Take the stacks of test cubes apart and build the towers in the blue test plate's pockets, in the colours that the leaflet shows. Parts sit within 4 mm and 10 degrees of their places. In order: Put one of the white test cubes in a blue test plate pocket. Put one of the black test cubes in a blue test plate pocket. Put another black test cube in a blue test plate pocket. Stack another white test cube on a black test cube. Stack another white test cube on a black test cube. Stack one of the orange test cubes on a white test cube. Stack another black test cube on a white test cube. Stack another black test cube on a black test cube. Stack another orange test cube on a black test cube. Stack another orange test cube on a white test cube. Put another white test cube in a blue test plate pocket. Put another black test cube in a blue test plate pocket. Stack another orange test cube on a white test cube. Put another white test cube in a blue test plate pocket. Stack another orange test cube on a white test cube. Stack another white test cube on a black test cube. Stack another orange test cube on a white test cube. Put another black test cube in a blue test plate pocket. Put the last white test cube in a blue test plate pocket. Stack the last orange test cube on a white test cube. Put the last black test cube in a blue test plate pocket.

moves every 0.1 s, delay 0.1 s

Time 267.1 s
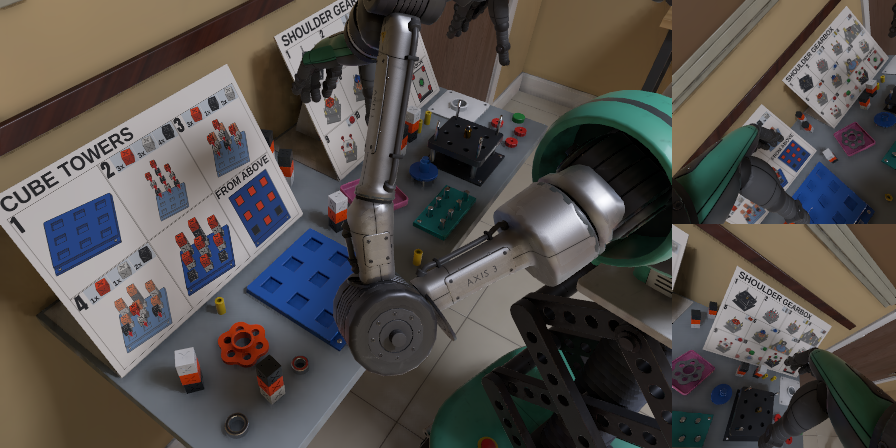C546 R562613465499600500443499582096t515488623i521606624m504606625r487607622l472604602e642591494 L506606403501600500557499418096t515512623i521394624m504394625r487393622l472396602e513626335

hold
R500497500e502493499 L501497499
R501489499e506482497 L501490499e501491499
R502480499e509470495 L501480499e502482498
R502473498501500501500e510464493 L501473498501500501500e503474496
R501471499e509463492 L501471498e502470494
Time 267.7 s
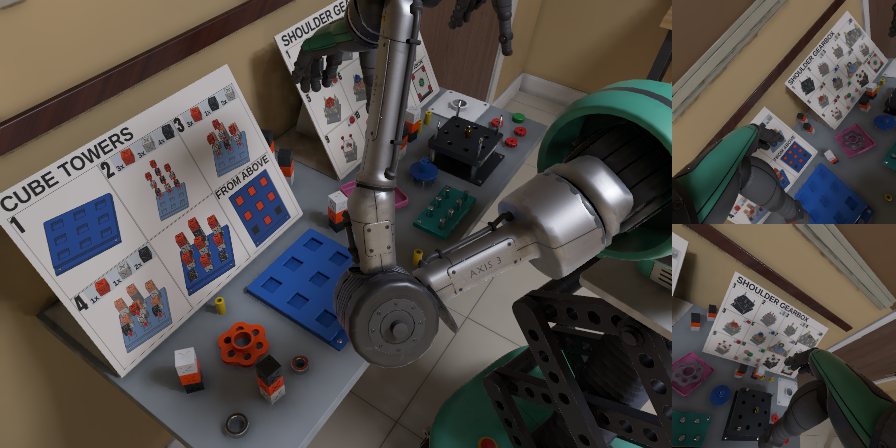C546 R562607465499600500443499582096t515488623i521606624m504606625r487607622l472604602e643584493 L506600403501600500557500418096t515512623i521394624m504394625r487393622l472396602e513622334

R500476499e507471494 L501477500e502474495
R500480501e506475494 L500480501e502477497
R499483501e505477495 L499483501e503481498
R500482501e505476495 L499482501e503480497
R500482500e505476495 L500481500e503479497
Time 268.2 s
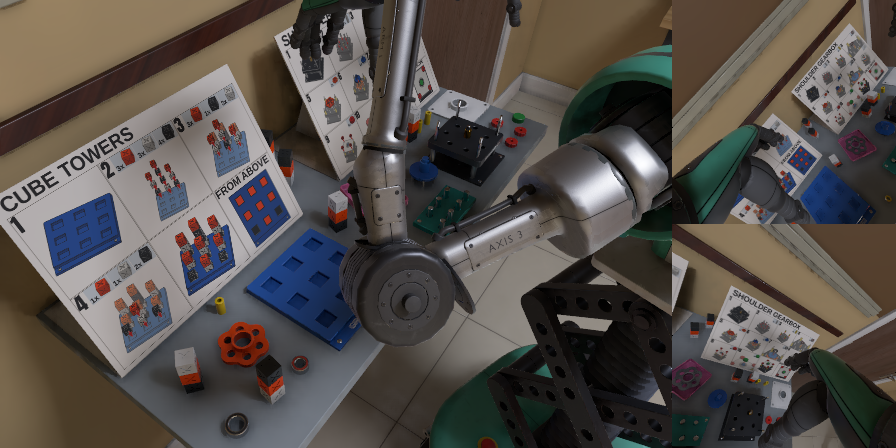C546 R562594465499600501443499582096t515488623i521606624m504606625r487607622l472604602e647566489 L506588403500600501557500418096t515512623i521394624m504394625r487393622l472396602e515606332

R500482501e505476495 L500481500e503478497
R500486501e505478496 L500486501499500500500e503483499
R500493501499500500500e504485498 Le503491501
R499499501 L499499501500500499500
hold
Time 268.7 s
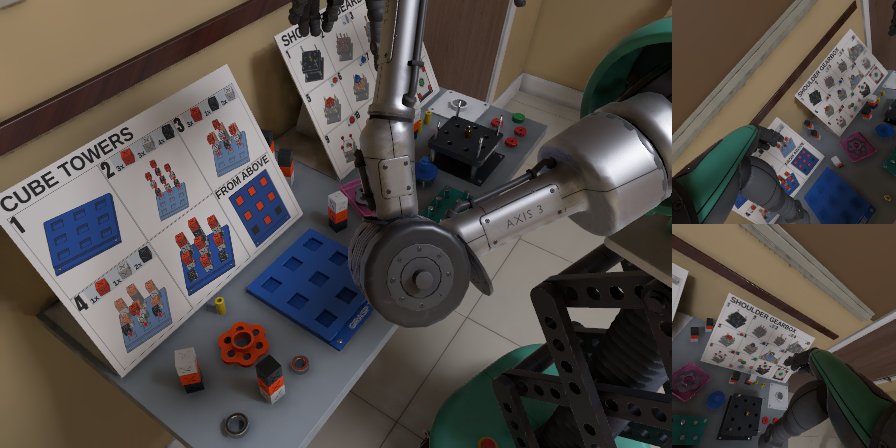C546 R562589465499600500443499582096t515488623i521606624m504606625r487607622l472604602e650557487 L506582403501600500557499418096t515512623i521394624m504394625r487393622l472396602e516599331

hold
L500498500
hold
Li499500500m500504500
Li498500500m500524497r500516501l500505502
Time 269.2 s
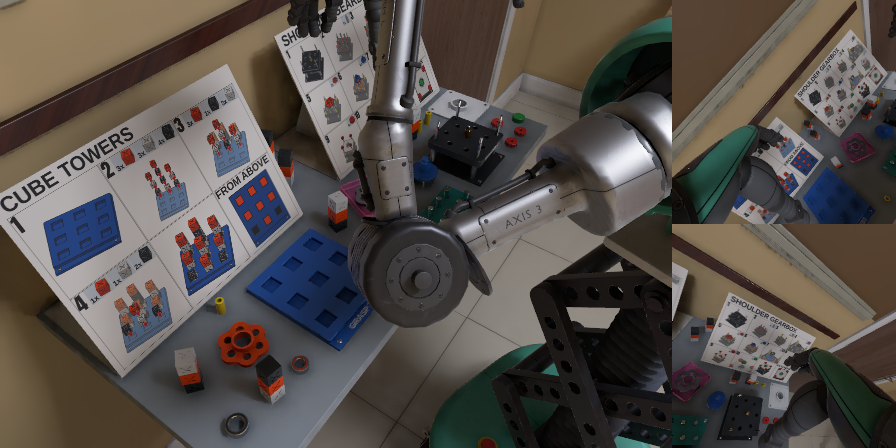C546 R562589465499600500443499582096t515488623i521606624m504606625r487607622l472604602e650558487 L506582404501600500557499418096t515512623i521394624m504394625r487393622l472396602e516599331

Li496500500m501551480r500543492l502529507
Li495500500m502556456r502563465l506558492
Lm502536456r503549448l507559464
Lm501513472r502524457l505535455
Lm501503491r501504479l501509468
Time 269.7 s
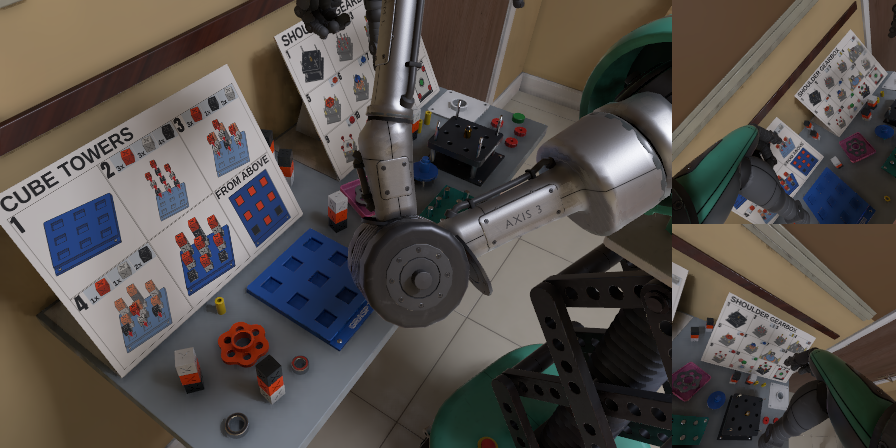C546 R562589465499600500443499582096t515488623i521606624m504606625r487607622l472604602e650558487 L506582404501600500557499418071t515512623i516396624m506455582r490459581l479460584e516599331

Lm500501495l500499486
L500500500t500499500i500502500r500499495l501499494
L500510504t500493501i500507501e503504495
L500523510501500501500t500488501i500512500l500500498e508509488
L499537516501500502500t500485501i500508499e512513484
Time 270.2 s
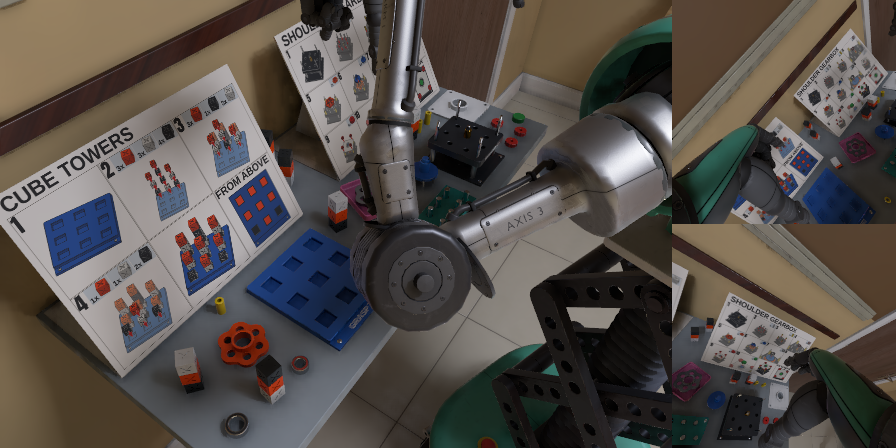C546 R562589465499600500443499582096t515488623i521606624m504606625r487607622l472604602e650558487 L505587405501600501557500418060t515506624i515405627m506457575r490460566l479461560e518601329

L498547519502500502500t500487500e515518485
L498553521502501502500t500487500i500506499e517525490
L498554522503501502500t500486500i500511500e518529494
L498553522504500502500t500488500i500514500
L499554521504500503500t500497500i500504500
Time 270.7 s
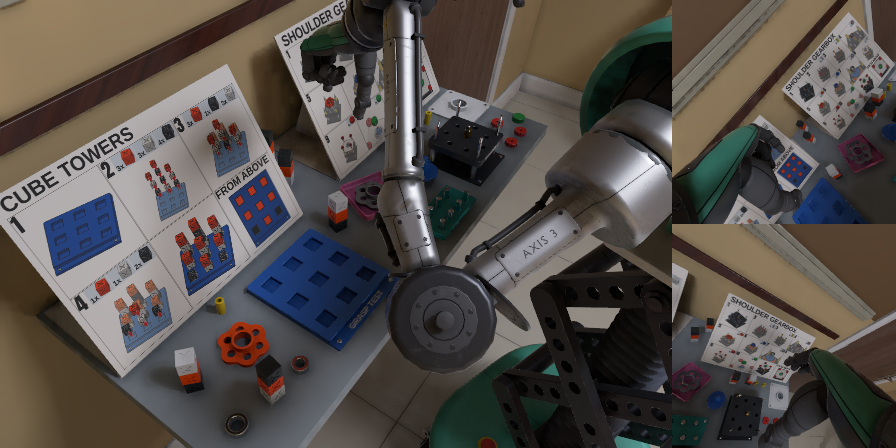C546 R562589465499600500443499582096t515488623i521606624m504606625r487607622l472604602e650558487 L504613416498600505556505417032t515485624i515420625m506457575r490460566l478461560e526613324

L499554520503500503500t501485498i501515498m500500498r500500498l501500498
L499555518503501503500t499500500i500503500m500500499r500500501l501500500
L498556515504501503500t500499500m501500500r500500501
L499557512m500500501r500500501l500500501
L500554508503500502500
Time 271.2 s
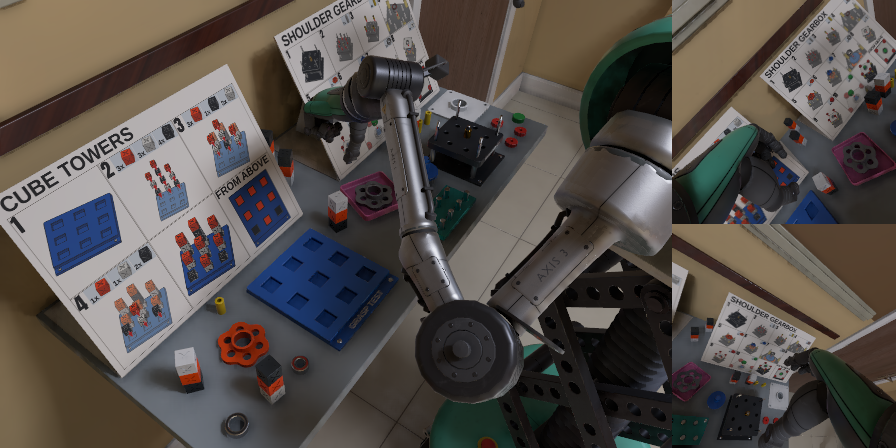C546 R562589465499600500443499582096t515488623i521606624m504606625r487607622l472604602e650558487 L503642425494599510555511418025t515481624i516426625m507457574r490460566l479461560e536623321

L500549504
L500536502
L500522501501500501500
L500511500
hold
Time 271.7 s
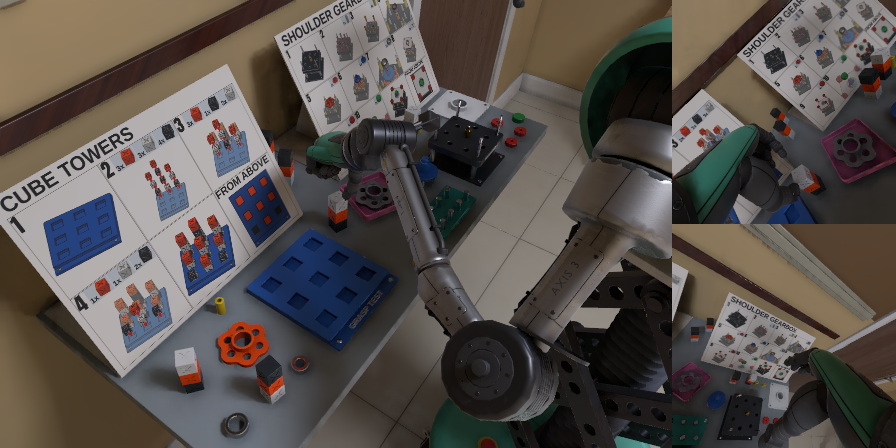C546 R562589465499600500443499582096t515488623i521606624m504606625r487607622l472604602e650558487 L503658426493599512555514418025t515481624i516425625m506457574r490460566l479461560e542628320

L500501500
hold
hold
hold
L501507501t500496500i500503500
L502515502500499500500t500495500i500504500
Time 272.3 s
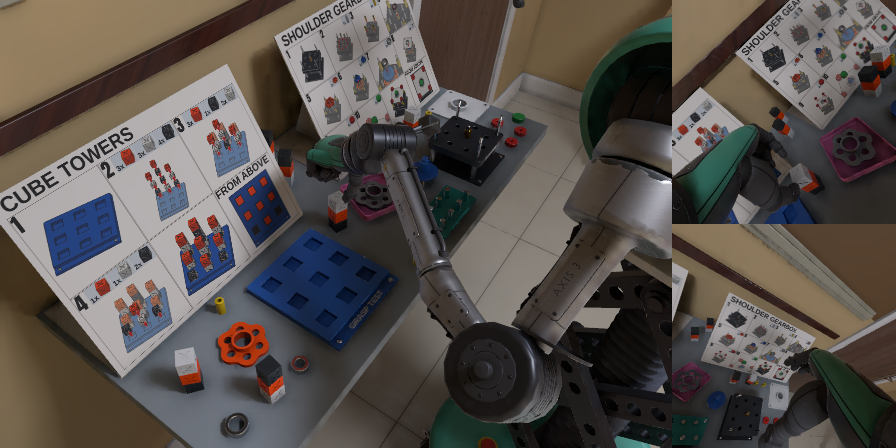C546 R562589465499600500443499582096t515488623i521606624m504606625r487607622l472604602e650558487 L503659426493599512555514418024t515481624i516426625m506457574r490460566l479461560e543628320

L502517501
L501512501t500496500i500504500
L500507500t500497500i500504500
L500504500t499497500i499504500
Lt499496500i499504500
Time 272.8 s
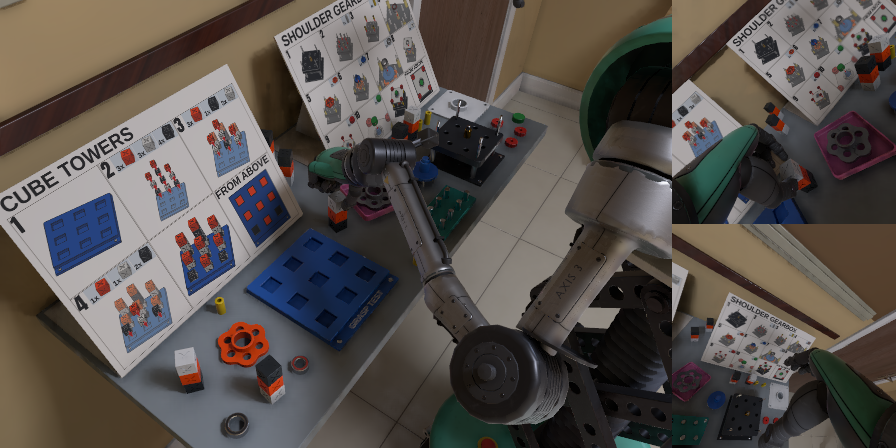C546 R562589465499600500443499582096t515488623i521606624m504606625r487607622l472604602e650558487 L504665427493599512556514418015t515474624i516432625m506457574r490460566l479461560e545630320

L500499500t500496500i500504500
L500493499t500496500i500505500
L498489498t500499500i500502500
L493490490500498501500t501496499i501505499
L487495481500495503500t501490497i501510497m500500497r500500497l500500498
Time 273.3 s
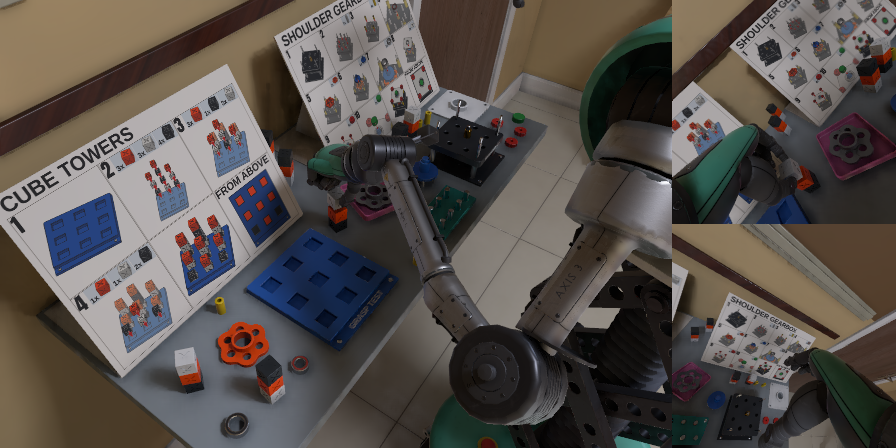C546 R562589465499600500443499582096t515488623i521606624m504606625r487607622l472604602e650558487 L502662425492599512557515419011t515472624i515434626m506457574r490460566l479461560e545629319

L481501472501491507500t502486496i502513496l501500497
L478506466501487510500m500500497r500500497
L477509464500485511500t501486496i502513496m500500497r500500497l501499497
L477512466500485511500m500500497r500500497
L479516471499487510500m500500497l500500498
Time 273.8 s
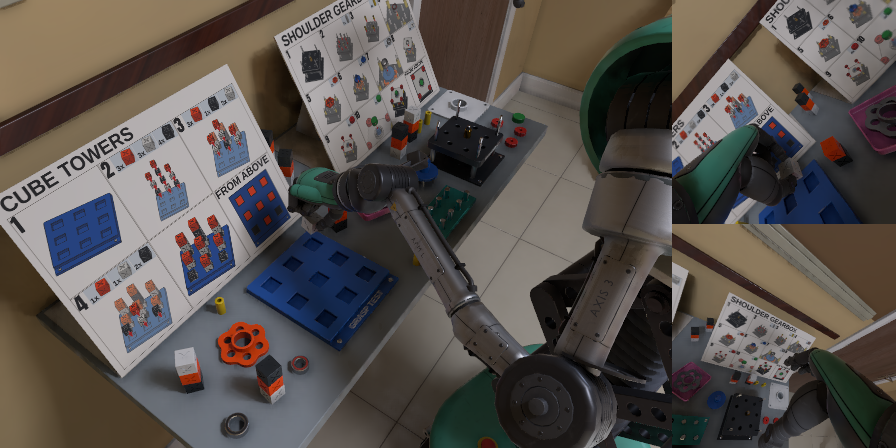C546 R562589465499600500443499582096t515488623i521606624m504606625r487607622l472604602e650558487 L491665409474596510570526433009t515471624i516436625m506456569r490460561l479460555e558631312

L483519475499490508500m500500497r500500497l500500498e522507499
L489516485499494505500
L495511493m500500497r500499497l500499498
L499506499
Lm500500497l500499498
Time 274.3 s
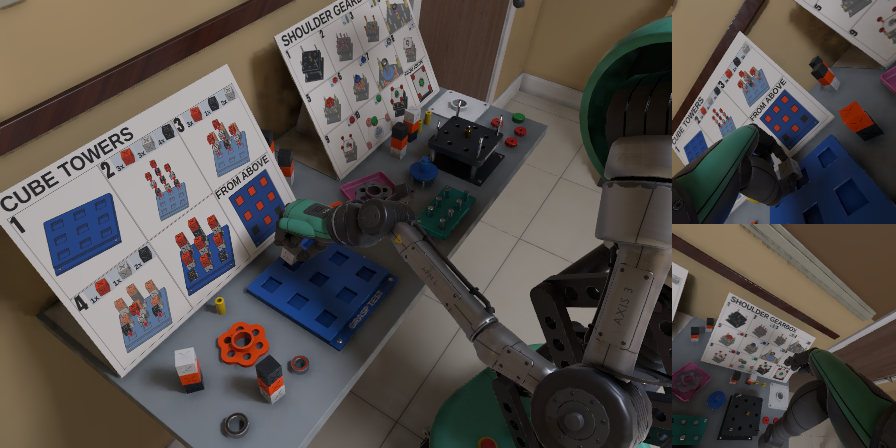C546 R562589465499600500443499582096t515488623i521606624m504606625r487607622l472604602e650558487 L485672402466594506574530440009t515471624i516436625m506456566r490460558l479460553e564633312

Lm500499498r500499499
hold
L500500500
Lm500499499r499499499l500499499
L500501500500499500500
L501502501499498500500
L501504501498496499500
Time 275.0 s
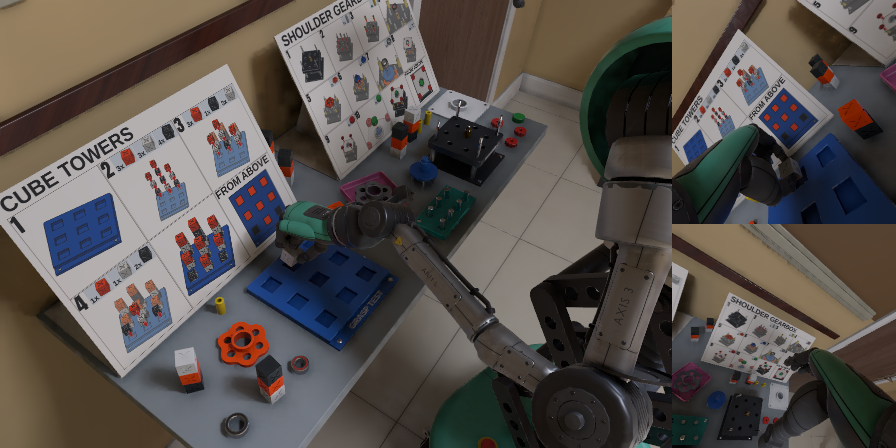C546 R562589465499600500443499582096t515488623i521606624m504606625r487607622l472604602e650558487 L485673402466594505574530440010t515471624i515436625m506455562r490458556l478458551e565634312

L500505500
L500504500
L502502500
L504501500500500499500
L502502500501500494500
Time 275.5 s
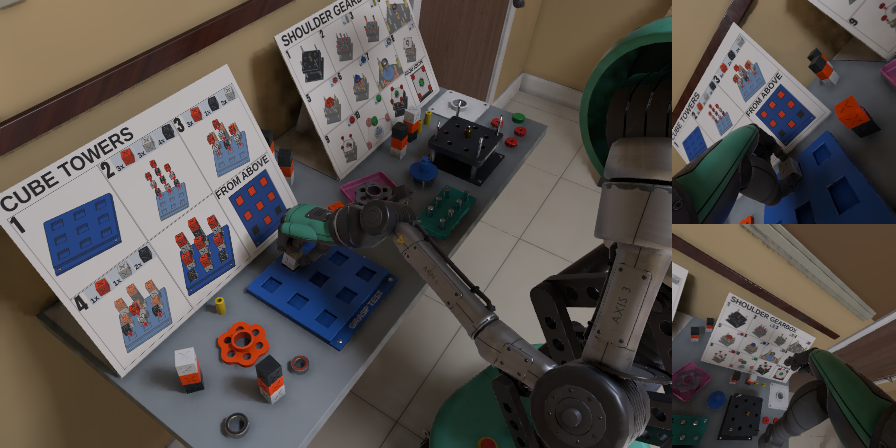C546 R562589465499600500443499582096t515488623i521606624m504606625r487607622l472604602e650558487 L486675402467594503577528442010t515471624i515436625m506455562r490458556l478458551e566636314

L497503500501500489500
L494504499502500485500
R500500500 L493504498502500485500
L495501499502501489500
L497500500501500494500
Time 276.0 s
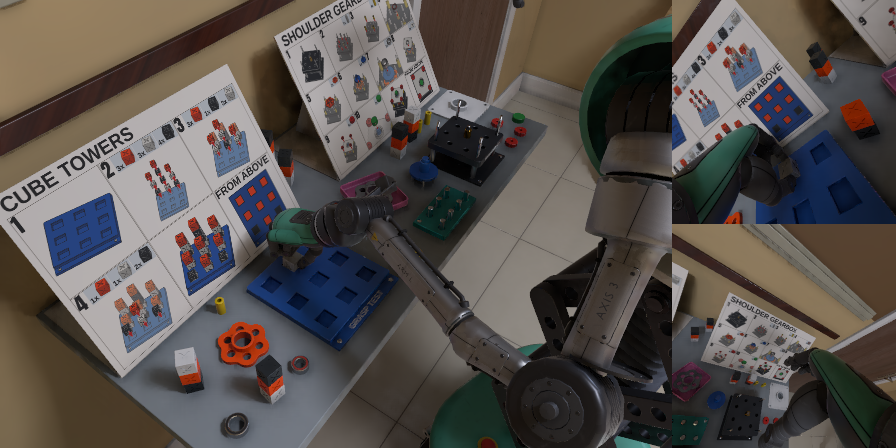C546 R562589465499600500443499582096t515488623i521606624m504606625r487607622l472604602e650558487 L485677402488599506581513442010t515470624i515435625m506455562r490458556l478458551e557632314

hold
hold
hold
R508507506t500502501i500498501m500497500r500497500l500498501 Lt501490497i501510497r500499500
R518515512501498500500t500508501i500492501m500492500r500492500l500494503 Lt500497499i500503499
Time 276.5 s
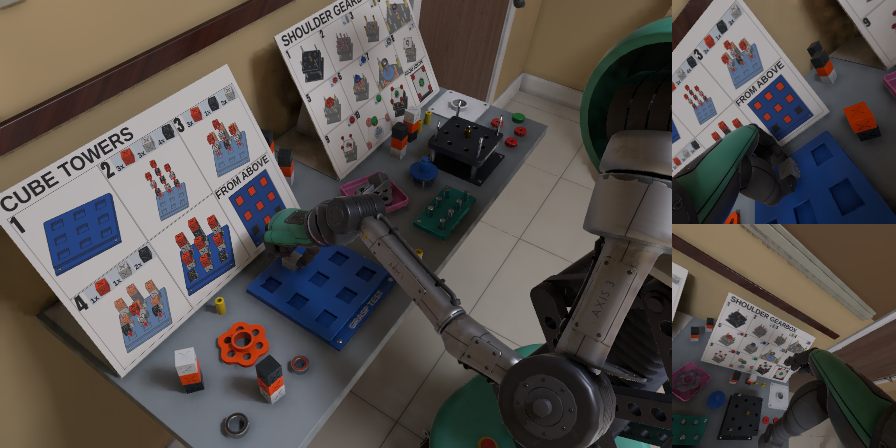C546 R563589466499600500443499582096t515488623i521605624m504606625r487606622l472604602e651558488 L484677402490599506581511443010t515471624i515436625m506455562r490458556l478458551e556632314

R528523520501497500500t500511501i500489501m500488500r500488500l500492504 Lt500501500i500499500r500501500
R533526524502496501500t500512500i500487500m500488500r500488500 Lt500501500i500498500r500501500
R536529525502494501500t500512500i500489500m500488500r500488500l501496502 L500499500t500501500i500498500
R536530525502493502500t500512500i500488500m500488500r500488500l501493503 L500497500t500502500i500498500
R536530525502493502500t500514500i500488500m500488500r500488500l501488503 L500492500t500506500i500495500m500501502r500500501l500501501
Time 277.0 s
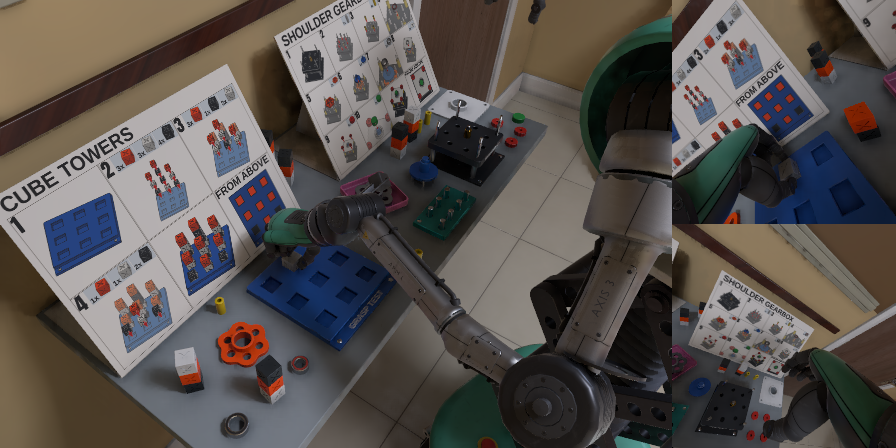C546 R579603478497600504436495576066t515506624i521587626m504588625r488588622l472595607e674568493 L484676402490599506581511443014t515473624i515433625m506455562r490458556l478458551e556632314

R536530525502494502500t500513500i500488500m500488500r500488500l500491502 L502487501t500508500i500493500m500501505r500502503l501503503
R537530525502494501500t500505500i500498500m500499500r500495500l500490500 L507483509m500501506r500501506l500501504
R536530525502494501500t501518497i500491499m500495499r500495500l500492500 L513483519m500500506r500501504l501502504
R534529524501495501500t500501500i500497500m500496500l500497500 L520484532501500500500m500500506r500500503l501501505e491507515
R531526522501496501500t500505500i500495500m500497500l500496500 L526486541m500500505r500500502l501501504
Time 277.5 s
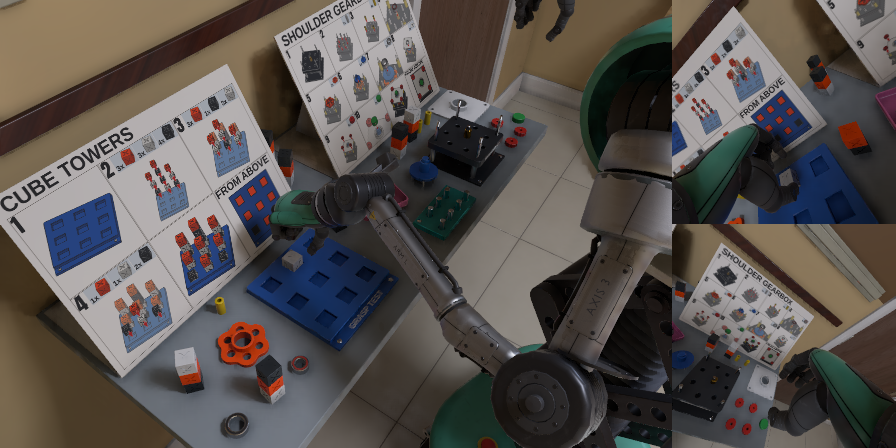C546 R596617490494600507429491569039t515523623i521575625m504578625r488577622l473580609e698576489 L488669407490599506581512443024t514480624i515426625m506456569r490460561l478461555e554632315

R523519516501497501500t501517496i500489498m500492499 L529487545m500501504r500500502l500500503
R514511510t500497500i500501500m500499500 L530489545r500500502l500500502
R506505505 L531489546501501500500r500500502
Rt499487502 L531490546r500500502
L530490546r500500502
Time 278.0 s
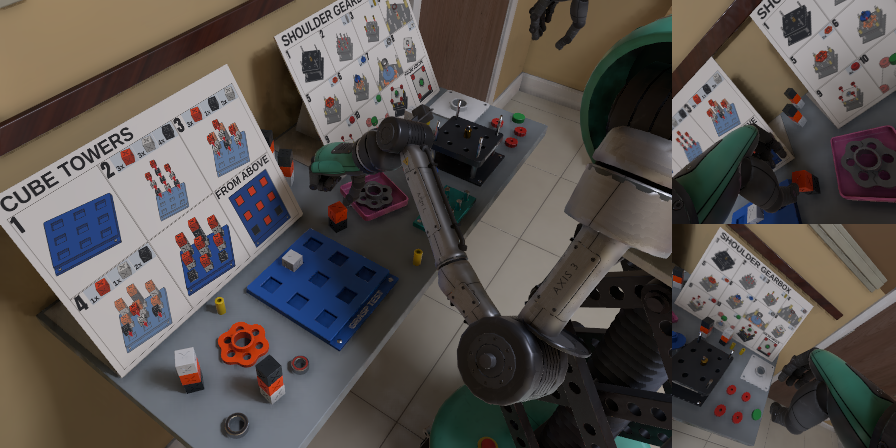C546 R604625496492599507426490567038t515521624i521574625m504574625r488575622l473577609e712579482 L505663433490599507581512442024t514481624i515426625m506457574r490460565l478461559e550641335

L530490546501500500500
L531490546
L531490545
L530490545501501500500
L530490546
